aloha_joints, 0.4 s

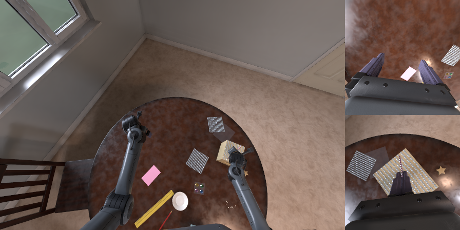R joints -25 12 1 93 28 -49 -140, 302 -453 156, 28 -45 -85, -85 -52 0, 4. L joints 7 -5 -12 86 37 -92 132, 468 166 252, 3 -8 -100, -40 -91 6, 94. Torso joints 785. Base. Camera 219 -6 1065, 40 -4 -91, -10 -100 0
[0.124, -0.079, -0.215, 1.508, 0.646, -1.604, 2.307, 1.00, -0.444, 0.210, 0.012, 1.629, 0.484, -0.861, -2.436, 0.05, 0.785, 0.000, 0.000, 0.000]

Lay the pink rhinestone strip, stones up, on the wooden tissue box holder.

[0.124, -0.079, -0.214, 1.508, 0.646, -1.605, 2.307, 1.00, -0.436, 0.207, 0.010, 1.602, 0.474, -0.842, -2.425, 0.00, 0.785, 0.000, 0.000, 0.000]
